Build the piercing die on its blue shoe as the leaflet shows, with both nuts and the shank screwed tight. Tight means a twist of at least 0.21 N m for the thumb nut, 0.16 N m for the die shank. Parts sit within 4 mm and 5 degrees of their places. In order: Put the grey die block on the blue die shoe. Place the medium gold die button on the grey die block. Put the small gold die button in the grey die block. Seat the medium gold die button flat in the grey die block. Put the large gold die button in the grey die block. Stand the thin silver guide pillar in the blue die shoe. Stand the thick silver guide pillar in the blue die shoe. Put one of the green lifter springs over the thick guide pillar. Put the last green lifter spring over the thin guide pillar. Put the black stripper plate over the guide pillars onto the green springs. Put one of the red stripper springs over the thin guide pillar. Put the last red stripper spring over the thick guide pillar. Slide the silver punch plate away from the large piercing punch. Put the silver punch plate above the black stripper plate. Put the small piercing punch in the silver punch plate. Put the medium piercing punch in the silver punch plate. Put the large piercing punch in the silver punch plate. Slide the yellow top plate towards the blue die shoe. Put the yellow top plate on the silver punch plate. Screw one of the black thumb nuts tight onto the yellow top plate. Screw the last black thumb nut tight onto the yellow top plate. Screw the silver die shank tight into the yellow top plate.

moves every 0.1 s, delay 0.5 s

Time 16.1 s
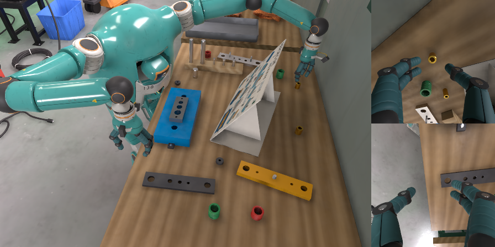C545 R461665382501600500598499480069t500456646i512543646m488542646e386613383 L635683501500600500428500431043t500530645i512471647m488471647e578613547

Lt500496500i500505500m500505500
Lt500496500i500506500m500506500
Lt500496500i500506500m500506500
Lt500496500i500506500m500506500
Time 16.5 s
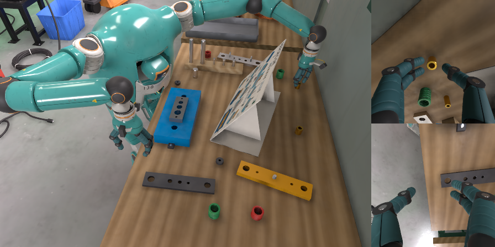C545 R461665382501600500598499480069t500456646i512543646m488542646e386613383 L635690501499600500428500431032t500525645i512476647m488476647e579616546

Lt500496501i500506500m500506500
Lt500501500i500506499m500501499
Lt500498499i500502499m500503499
Lt500494497i500504498m500505498
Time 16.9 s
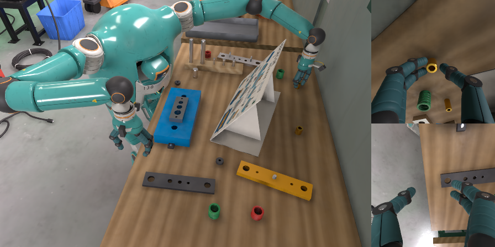C545 R461665382501600500598499480069t500456646i512543646m488542646e386613383 L635692501499600500428500431020t500520645i512483647m488483647e579617546

Lt500491497
Lt500493498
hold
Li500505498m500505498
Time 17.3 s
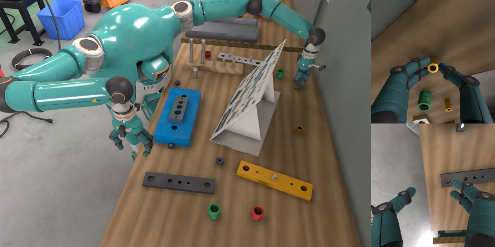C545 R461665382501600500598499480069t500456646i512543646m488542646e386613383 L635692501499600500428500431015t500519646i512487647m488486647e579617546

Lt500494498
L500499500
L500495500
L500490500t500493497
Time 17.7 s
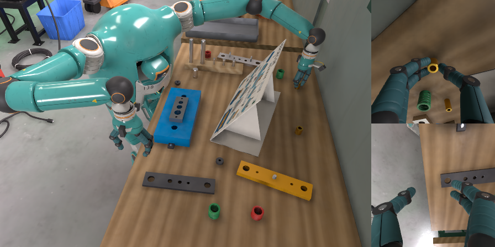C545 R461665382501600500598499480069t500456646i512543646m488542646e386613383 L635692501499600500428500431014t500518645i512487647m488487647e579617546

L500482500
L500473499m500506498
L499464497
L497458494t500492498i500506498
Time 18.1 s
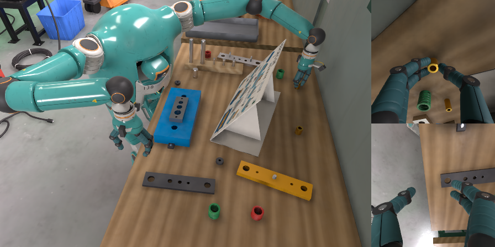C545 R461665382501600500598499480069t500456646i512543646m488542646e386613383 L635692501499600500428500431014t500518645i512487647m488487647e579617546

L492455485m500507498
L487455476
L482456466500500500500t500492497e497481482
L477455458e495480476
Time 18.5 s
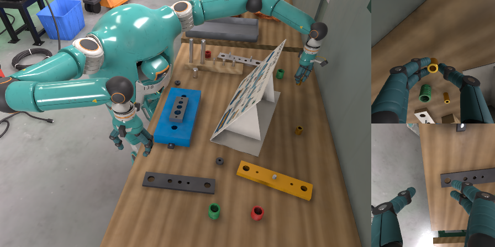C545 R461665382501600500598499480069t500456646i512543646m488542646e386613383 L635685501499600500428500431013t500517645i512487647m488487647e578614547

L471455452e494481469
L467456450e491480467
L464456450
L462454453
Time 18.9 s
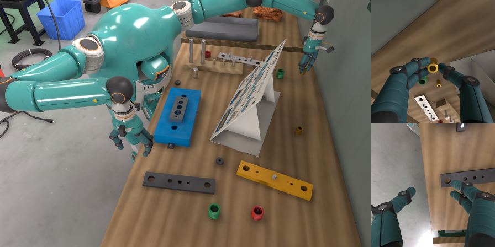C545 R461665382501600500598499480069t500456646i512543646m488542646e386613383 L631663493500600500428500431013t500517645i512487647m488487647e577605542

L460454457
L459457460
L458461464
L457467468
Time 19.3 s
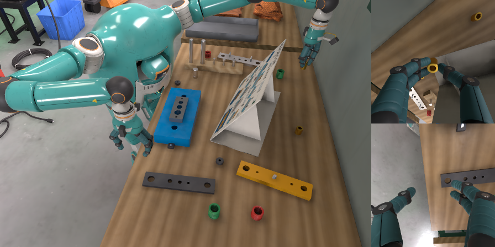C545 R461666382501600500598499480069t500456646i512543646m488542646e386613383 L618644472500600500427500431013t500517645i512487647m488487647e573596528

L455477472
L454485475
L453493479e489489493
L452499482499500500500
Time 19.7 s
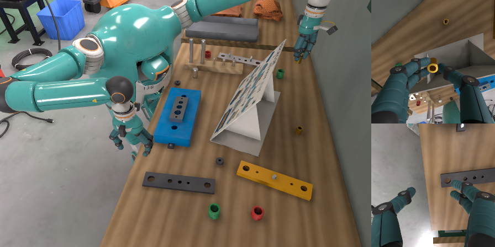C545 R461665382501600500598499480069t500456646i512543646m488542646e386613383 L603627456499600500427500431013t500517645i512487647m488487647e568590517

L451504487
L449509490
L448519493
L447528496
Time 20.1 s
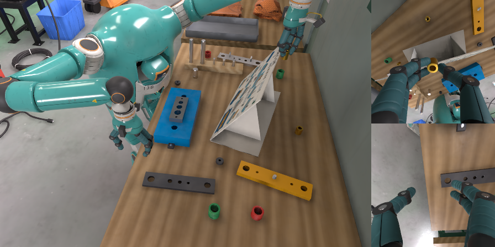C545 R461665382501600500598499480069t500456646i512543646m488542646e386613383 L581615442500600500427500431013t500517645i512487647m488487647e560583508

L446536501e502502501
L444541505e500501498
L442543509e499502495
L441544511e498503492
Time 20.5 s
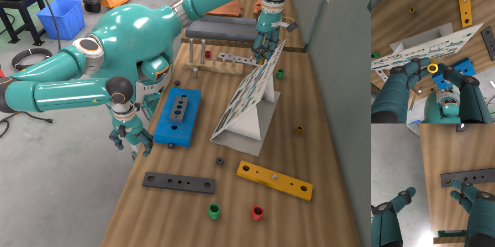C545 R461665382501600500598499480069t500456646i512543646m488542646e386613383 L562617437500600500427500431013t500517645i512487647m488487647e559581508

L441545515e495503487
L443545518e493504483
L448545518e491505480
L456543517e489506478
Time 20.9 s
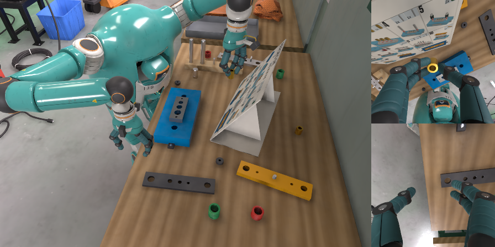C545 R461665382501600500598499480069t500456646i512543646m488542646e386613383 L535635437500600500428500431013t500517645i512487647m488487647e559582507

L465537514
L475529511
L485521507
L493513503
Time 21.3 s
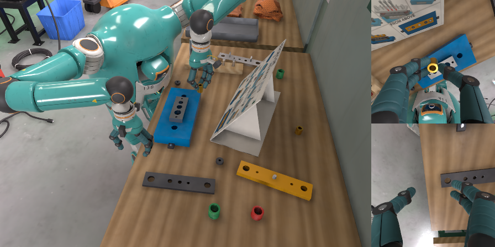C545 R461665382501600500598499480069t500456646i512543646m488542646e386613383 L510654444500600500428500431013t500517645i512487647m488487647e555583500

L498506501
hold
hold
L501505500501501500500
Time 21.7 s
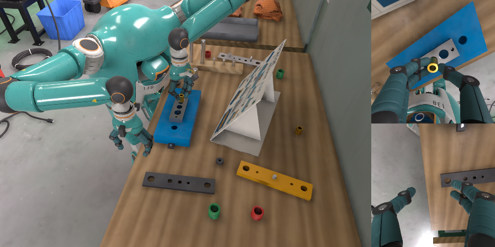C545 R461665382501600500598499480069t500456646i512543646m488542646e386613383 L496669450500600500428500431013t500517645i512487647m488487647e551586492

L502510500502501500500
L502512500502500500500
L501512499
L500511500
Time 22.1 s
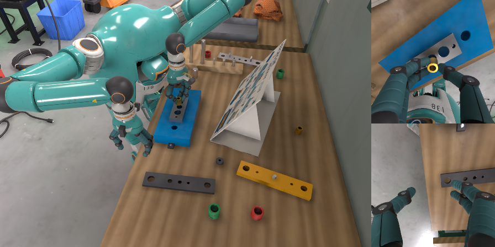C545 R461665382501600500598499480069t500456646i512543646m488542646e386613383 L495672450500600500428500431013t500517645i512487647m488487647e551587491

L500510500
L500506500
hold
hold
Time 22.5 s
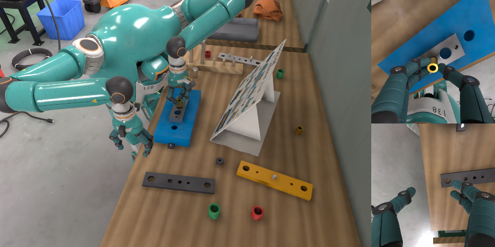C545 R461665382501600500598499480069t500456646i512543646m488542646e386613383 L496675451500600502427502431013t500517645i512487647m488487647e552589490

Lt500494498i500505498m500505498
L500497500t500498499i500502499m500502499
L500493500t500501500i500499500m500499500
L501488500t500502500i500498500m500498500e497491504
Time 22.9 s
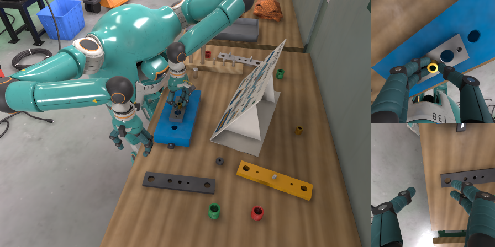C545 R461665382501600500598499480069t500456646i512543646m488542646e386613383 L495679451500600503427502431013t500517645i512487647m488487647e552591488

L505478503500498499500t500503500i500497500m500496500
L511468506500496499500t500504500i500496500m500496500
L520459512500494500500t500512500i500487500m500486500
L530453518500491500500t500510500i500487500
L540451525500487500500t500507500
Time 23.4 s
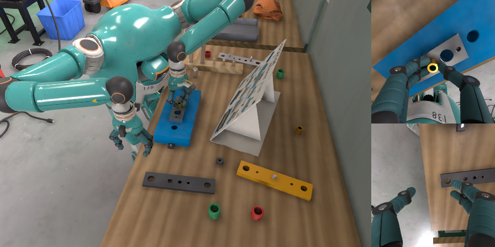C545 R461665382501600500598499480069t500456646i512543646m488542646e386613383 L495677451500600503427502431015t500518645i512486647m488486647e551589489

L547450529500484500500e519487565
L552450532500483500500e515491568
L554451533501483500500e511497565
L555451533501482500500e506501559
